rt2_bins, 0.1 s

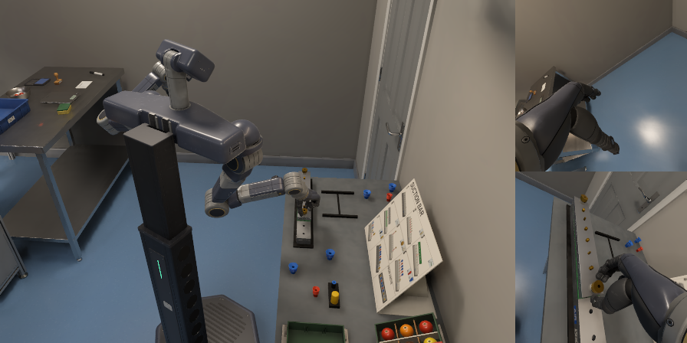R 353 -303 935, 0 -1 -100, 100 -5 0, 33, tips 15 23 124, 23 70 125, 6 71 125, -10 40 66, -22 39 60. L 426 450 1184, 0 0 -100, -82 -57 0, 96, tips 15 12 123, 21 -106 124, 4 -106 125, -13 -107 122, -28 -104 102. Base. Camera -813 -926 2023, 67 49 -56, 58 -81 -2

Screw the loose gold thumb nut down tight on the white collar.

0 128 128 128 129 128 129 168 128 128 128 128 128 128 128 128 128 128 128 128 128 128 128 128 128 128 128 128 128 0 128 128 128 128 128 128 128 128 128 128 128 128 128 128 128 128 128 128
